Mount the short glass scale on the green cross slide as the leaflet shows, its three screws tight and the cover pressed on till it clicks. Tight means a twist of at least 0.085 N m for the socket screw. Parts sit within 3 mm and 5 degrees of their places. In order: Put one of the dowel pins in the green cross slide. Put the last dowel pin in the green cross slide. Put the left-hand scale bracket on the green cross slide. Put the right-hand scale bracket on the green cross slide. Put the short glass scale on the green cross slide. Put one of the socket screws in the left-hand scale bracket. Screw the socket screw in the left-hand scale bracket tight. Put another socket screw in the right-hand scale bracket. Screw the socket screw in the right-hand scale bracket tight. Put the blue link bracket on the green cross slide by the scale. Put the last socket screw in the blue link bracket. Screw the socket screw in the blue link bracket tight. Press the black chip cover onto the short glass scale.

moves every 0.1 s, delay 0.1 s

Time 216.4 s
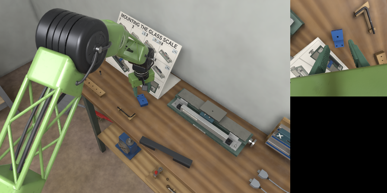C552 R493726429500600500410500456055e458584352

hold
hold
hold
hold
R500506500500502500500
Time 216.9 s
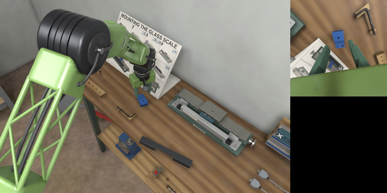C552 R494726428500600500410500456055e459584352

R500511500500505500500
R500516500500507500500
R499517500500507500500
R499515500500505500500
R500511500
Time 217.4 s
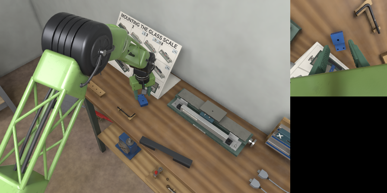C552 R494732428500600500407500464055e459588354

R501505500
R501502500
R500501500
hold
hold
